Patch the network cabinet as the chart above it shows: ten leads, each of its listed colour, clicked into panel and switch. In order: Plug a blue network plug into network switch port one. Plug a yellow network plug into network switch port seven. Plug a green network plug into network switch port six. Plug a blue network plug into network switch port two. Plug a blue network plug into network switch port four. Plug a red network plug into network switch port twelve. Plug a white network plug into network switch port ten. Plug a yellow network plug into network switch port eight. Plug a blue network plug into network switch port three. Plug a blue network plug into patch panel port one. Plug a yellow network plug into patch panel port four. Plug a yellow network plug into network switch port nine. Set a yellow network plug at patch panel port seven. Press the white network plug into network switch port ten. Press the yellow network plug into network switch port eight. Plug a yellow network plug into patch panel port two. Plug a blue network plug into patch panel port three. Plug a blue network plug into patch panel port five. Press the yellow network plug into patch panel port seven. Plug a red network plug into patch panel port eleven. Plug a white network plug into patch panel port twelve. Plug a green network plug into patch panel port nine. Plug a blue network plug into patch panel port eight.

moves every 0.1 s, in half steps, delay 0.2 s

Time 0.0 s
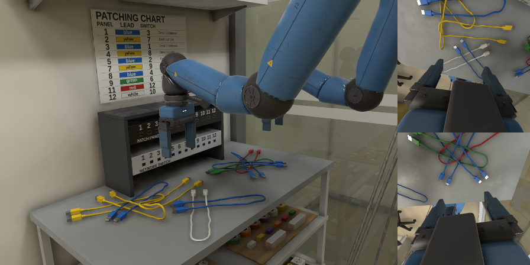C514 R564567528500600500560500580094e612531468 L484567464500600500560500580094e533520402

hold
B502499497
B509495491
B517490483
B522486477
B524485474
B524485475
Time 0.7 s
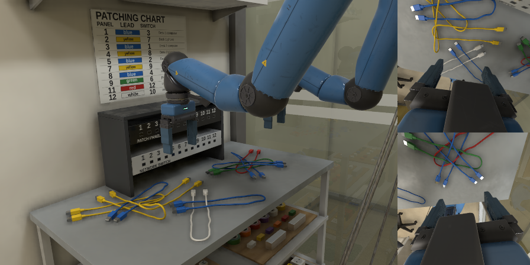C514 R568566536500600501564499577094e613531475 L485567476500600501564499577094e530520412

B520488479
B513493486
hold
hold
hold
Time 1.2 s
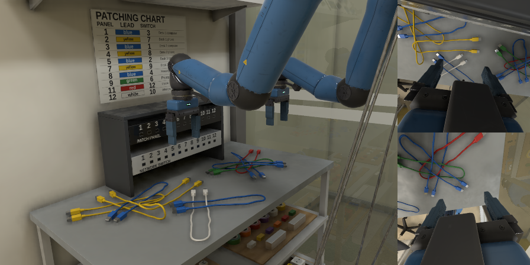C514 R573567551500600500569500572094e614531485 L486567496500600500569500573094e528520427

hold
hold
R501502506500500502460 L501502506500498500460
R504492500511496507460 L505504507500486500460
R509476491522490512460 L511508507498472498460
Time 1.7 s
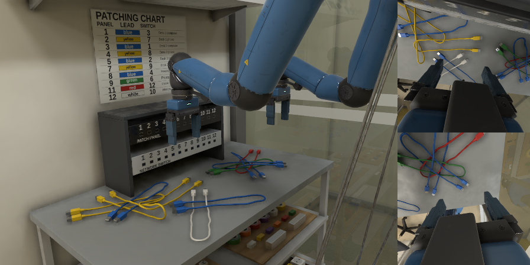C514 R573567549500600500569500573094e615531484 L487567494500600500568500573094e528520427

R526458479528476513460 L513516505498456498460
R543446473530462513460 L513526507500444498460
R551444474525452511466 L513530510500442498462
R551448476520446512500 L512528513500440498500
R548454476516450512500 L508528513500440496500
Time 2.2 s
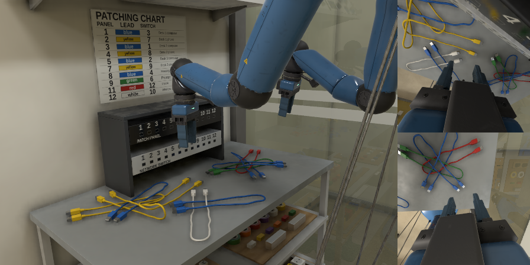C514 R583554543482596523542487590024e625534469 L490574497502600499526500597027e528519429

R544462477514458512500 L507526511500440496500
R532476482507470509500 L507524509502440498500
R521490489500482504500 L507524509502440498500
R511498495498492500500 L507526507502440498500
R504500500498498500500 L507528509502440498500
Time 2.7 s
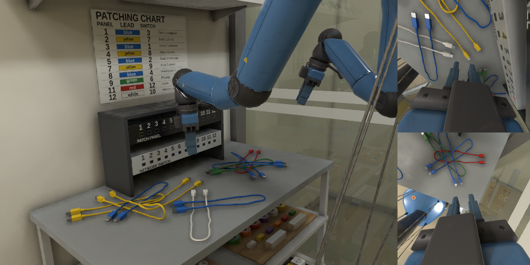C514 R592547539467592522515482597024e628534460 L492581500505600502468500595024e528519430

L507530509502440496500
L507530511502442498500
L509534509502446498500
L509540507502452498500
L507540505502470500500
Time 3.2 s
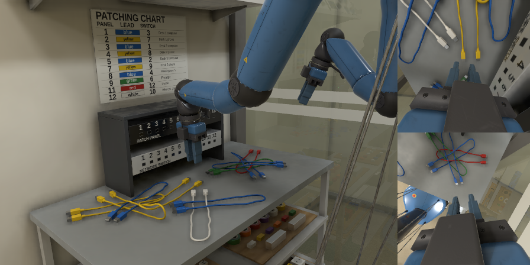C514 R592547539467592521515483597024e628534460 L494589503506600506426501567024e529519430

L504534503
L502520502
L500506500
hold
hold
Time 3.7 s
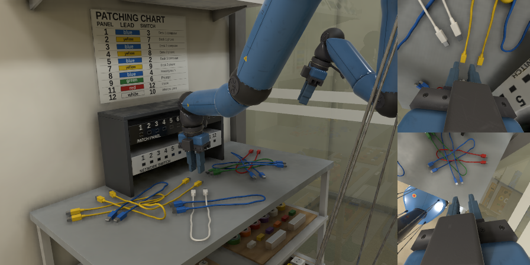C514 R592547539467592521515483597024e628534460 L495597503505600507418500557024e529518431

hold
hold
R500500498 L500500498
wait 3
L502516498
L502536498
L502542500
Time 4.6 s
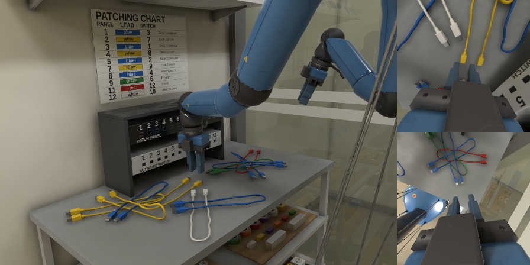C514 R592547539467592521515483597024e628534460 L495597503505600507418500557024e529518431

L502538502
L502534502
L502528502
hold
L500502500
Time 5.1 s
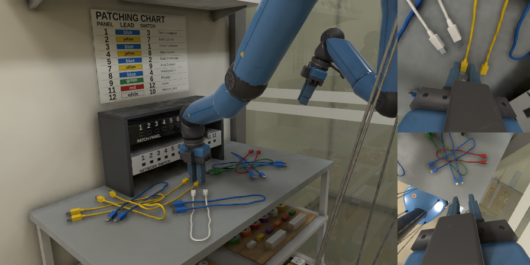C514 R592547539467592521515483597024e628534460 L496608503505600507418500557024e526514436

hold
hold
L500500500500500500476
hold
hold
hold
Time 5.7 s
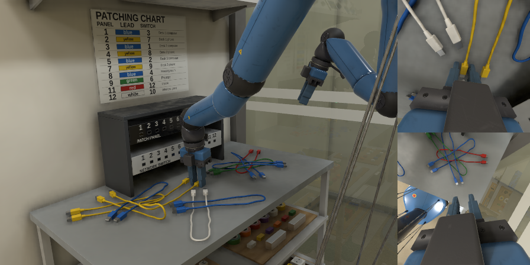C514 R592547539467592521515483597024e628534460 L496609503505600507418500557023e526514436

hold
hold
L500470496500504500500
L501440492500506500500
L503424488500508500500
L504418483500510500500
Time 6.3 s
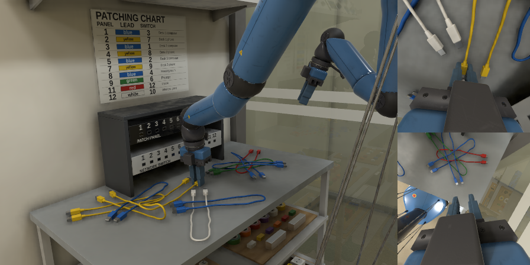C514 R592547539467592521515483597024e628534460 L496604503505600507419500559014e529518432

L508424469500518500500
L514438450498528500500
L518464431498538500500
L521486421498546500500
L524502415498550498500
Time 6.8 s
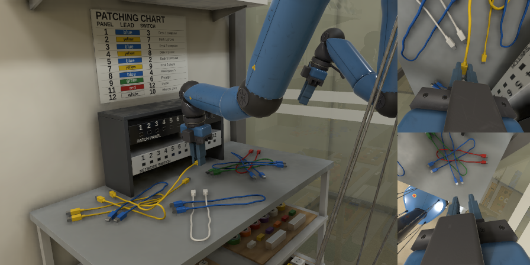C514 R592547539467592521515483597024e628534460 L498585494505600507431499572014e535526418

L526508412498552498500
L522508413500552500500
L514504414500552500500
L500504413498552500500
L486504413498550500500
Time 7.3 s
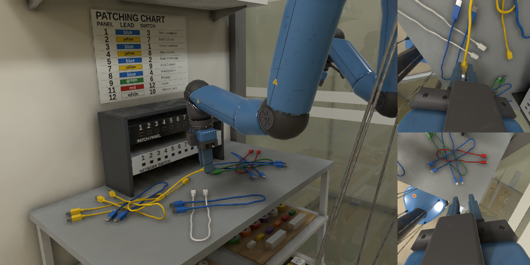C514 R592547539467592521515483597024e628534460 L504586470508600503473499596014e544533400

L478502416498550500500
L474502417498550500500
L474502418500550500500
L474502420500550500500
L472500421498548500500
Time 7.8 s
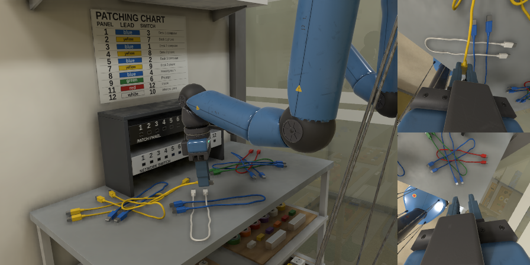C514 R592547539467592521515483597024e628534460 L499586446509600499522499598014e550534389

L468498421498548502500
L463498424498550502500
L457496425498552500500
L449494428498550500500
L444494432498550502500
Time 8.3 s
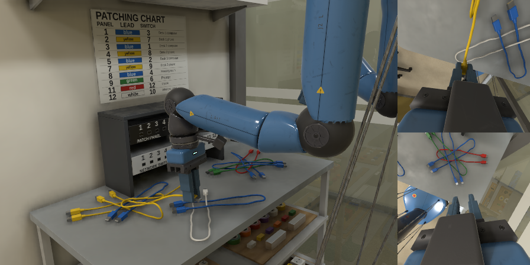C514 R593547539467592521515483597024e628534460 L489586422507600495568499573014e554535385

L440492437500550502500
L438492439500550500500
L437500441498548500500
L441516443498546502500
L454542453498536502500
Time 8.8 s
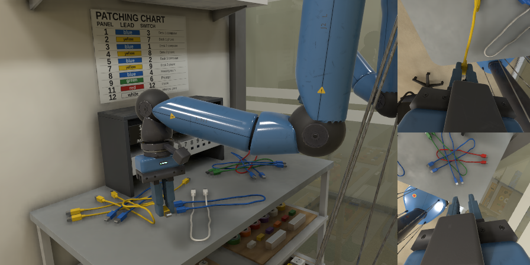C514 R592547539467592521515483597024e628534460 L475585406504600493593499538014e547534387

L470566465498524502500
L479578478500516502500
L482578486500512502500
L487564491500508502500
L491546495500506502500
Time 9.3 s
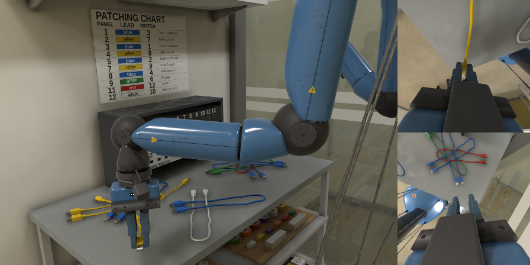C514 R592547539467592521515483597024e628534460 L465600396502600492599499512014e542534387

L496524498
hold
L500500500
hold
L500500500500500500515
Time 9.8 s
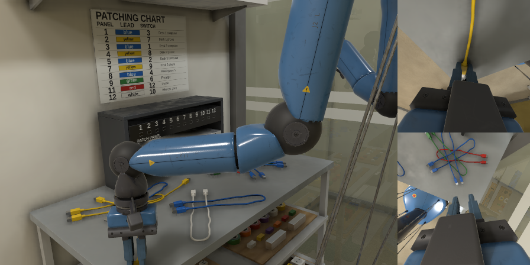C514 R592547539467592521515483597024e628534460 L464609395501600492600500508014e541534387

L500500500500500500510
hold
hold
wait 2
L500496500
L500476504500498500500
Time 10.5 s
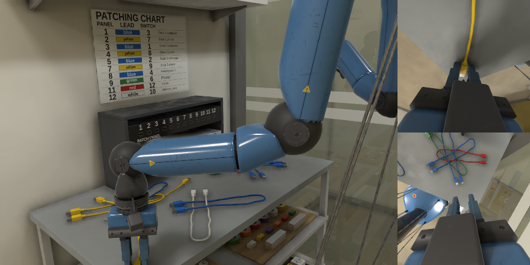C514 R592547539467592521515483597024e628534460 L464609395501600492600500508024e541534387

L504456514500494500500
L517456544506474501500
L531466573510452501500
R502500500 L534474583512442503500
L532480579513440505500
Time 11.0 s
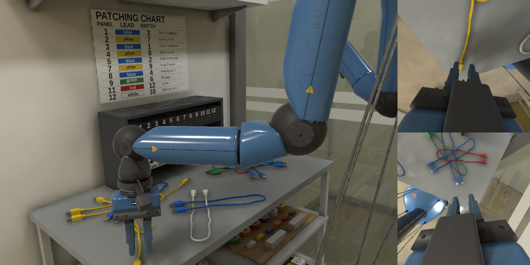C514 R592547538467592521515483597024e628534460 L467600404501600496596500528024e544534387

L531484575513438507500
L529486573511438507500
L527488571511438509500
L526488569509438511500
L528488569507438511500
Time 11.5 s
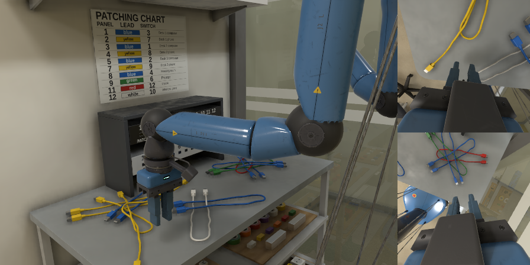C514 R593547538467592521515483597024e628534460 L476595427492600505559501581024e551534386

L529488573507438511500
L531488575507438511500
L532490579505440511500
L528496583501442512500
L524502580501448510500
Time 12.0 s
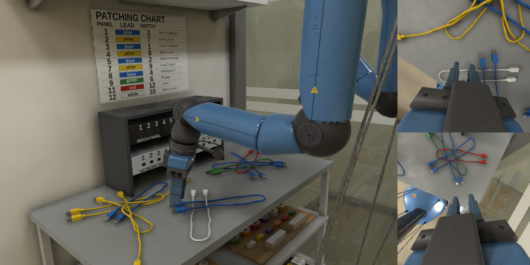C514 R593547538467592521515483597024e628534460 L485592448478598501505500600024e552534387

L510516551501468506500
L498530518
L496522500502498500500
hold
hold
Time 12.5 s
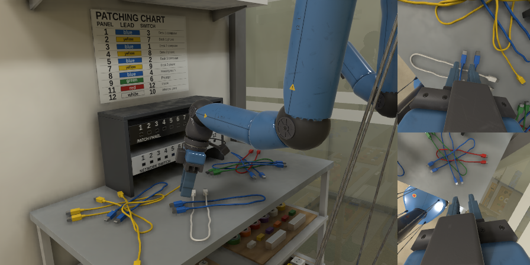C514 R593547539467592521515483597024e628534460 L486596457474597496484500599024e547534394

hold
L494518501
L488536499
L486540500
L488538499
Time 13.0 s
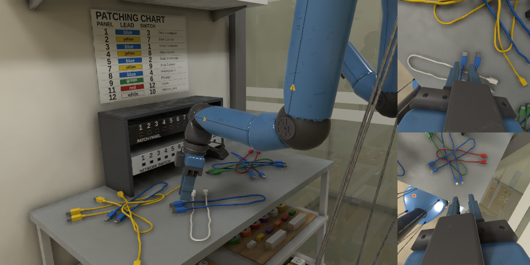C514 R593547539467592521515483597024e628534460 L485602457475597496484500599024e546534395

L492532499
L496524498
L498514498
L500504500
hold
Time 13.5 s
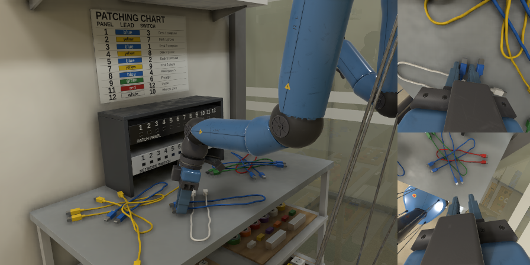C514 R593547538467592521515483597024e628534460 L483608457474597496485500599024e545533397

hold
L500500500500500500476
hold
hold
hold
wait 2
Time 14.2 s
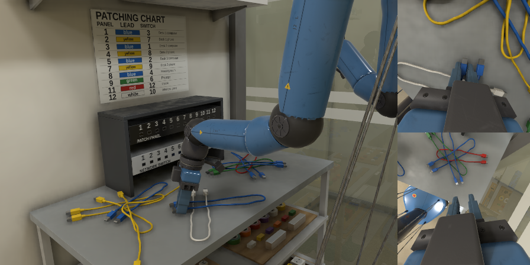C514 R593547538467592521515483597024e628534460 L483608457474597496485500599014e545533397

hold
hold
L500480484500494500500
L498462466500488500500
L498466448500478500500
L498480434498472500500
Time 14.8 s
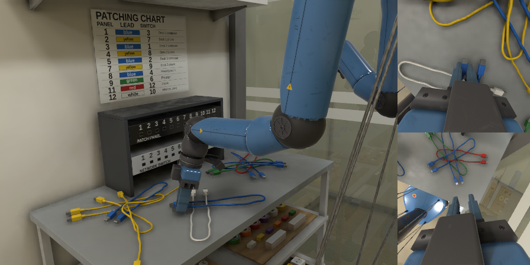C514 R593547539467592521515483597024e628534460 L483603452475597495478499598014e547534394

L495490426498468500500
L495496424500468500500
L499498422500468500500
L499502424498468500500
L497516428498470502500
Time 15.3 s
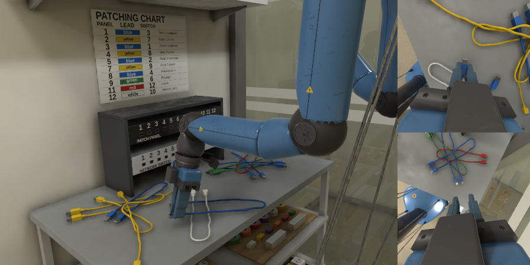C514 R593547538467592521515483597024e628534460 L482601433478597488452500588014e553535385

L496530436498472502500
L498532452500480500500
L501526472500488500500
L500514486
L501506494
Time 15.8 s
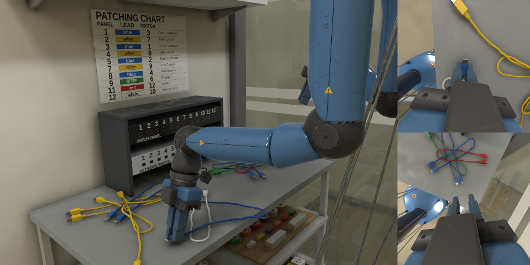C514 R593547538467592521515483597024e628534460 L482608418480597484434499575014e557534383

hold
hold
L502506496498500498514
L502506496498500500510
hold
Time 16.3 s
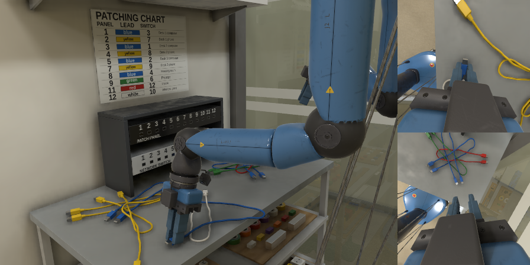C514 R593547539467592521515483597024e628534460 L482608418481597483433500575016e557534383

hold
L500496502
L505476505
L508456517500504500500
L512452551498516502500
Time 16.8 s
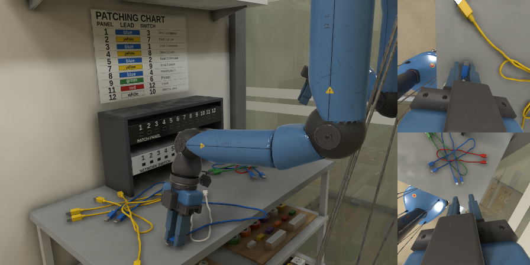C514 R592547538467592521515483597024e628534460 L482606418480596483434500575024e558534382

L517458589497528504500
L517464609495538507500
L516470617495546507500
L516476619495548509500
L514478617497546508500
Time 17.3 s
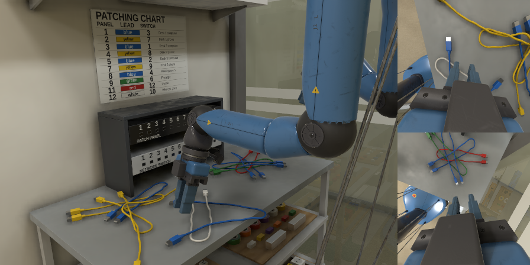C514 R593547538467592521515483597024e628534460 L486595441471595486458500591024e552535386

L511486609499542508500
L505496596501534506500
L495516561500518502500
L489530524500506500500
L490522503502502500500
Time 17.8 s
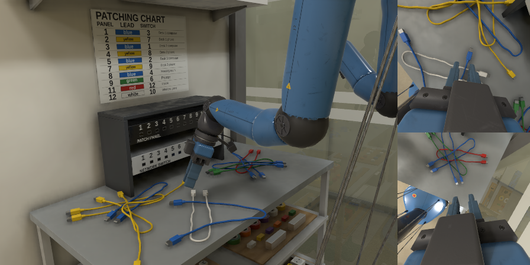C514 R593547539467592521515483597024e628534460 L488594468461592495490501599024e546533399

L496506498
hold
hold
L490514501500508498500
L478532503499514494500
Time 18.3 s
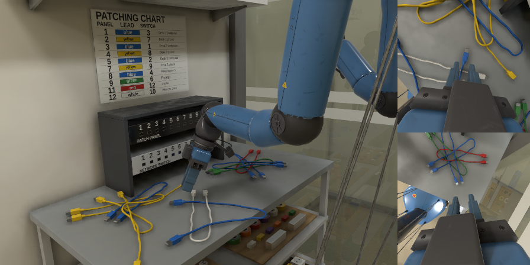C514 R593547538467592521515483597024e628534460 L487597468461592497492500600024e546533400

L478538503501512494500
L482538500
L486532500500502498500
L490524501
L494514501
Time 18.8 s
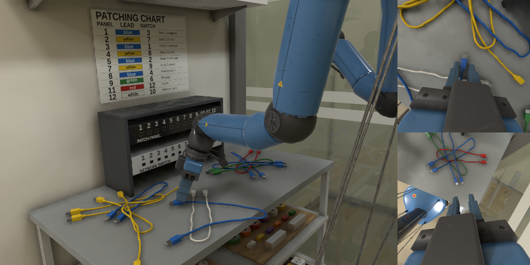C514 R592547538467592521515483597024e628534460 L482606469465594499499500600024e543532403

hold
hold
hold
L502498498500500500476
hold
L500500500
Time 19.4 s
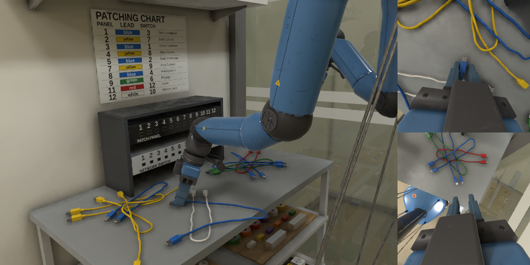C514 R593547538467592521515483597024e628534460 L481608469465594500499500600024e542532403

hold
hold
hold
hold
hold
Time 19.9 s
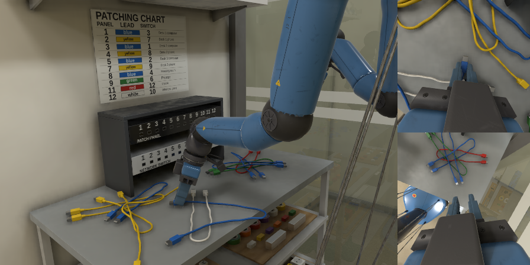C514 R593547538467592521515483597024e628534460 L481608469465594500499500600014e542532403

L500474500
L498448502500504502500
L484434514500520502500
L467430528500538502500
L458436535500548504500
L456448537501554506500
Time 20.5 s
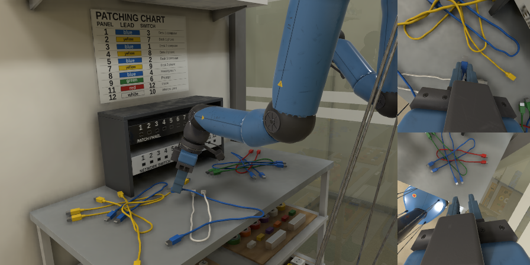C514 R593547538467592521515483597024e628534460 L476592473464593508520500598014e542532402

L454454540501558506500
L452458540502556504500
L453472542502548504500
L454490540502536504500
L469510528502520502500
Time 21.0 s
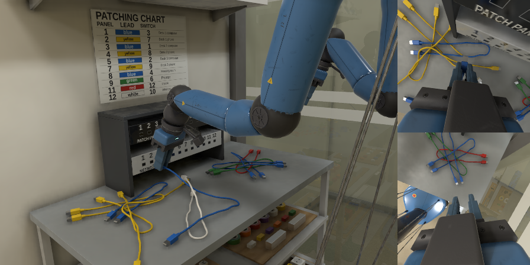C514 R593547538467592521515483597024e628534460 L465583483468591525561500579014e535530407

L484522516
L495516507
L500504500
hold
hold
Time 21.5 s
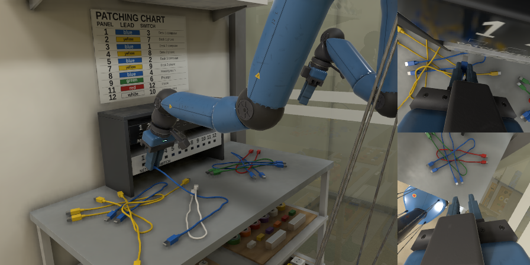C514 R592547539467592521515483597024e628534460 L460586488470591529568500573014e531528411

L494500503502502502500
L487500508502502504500
L485500510502500504500
L487498512
L487498512
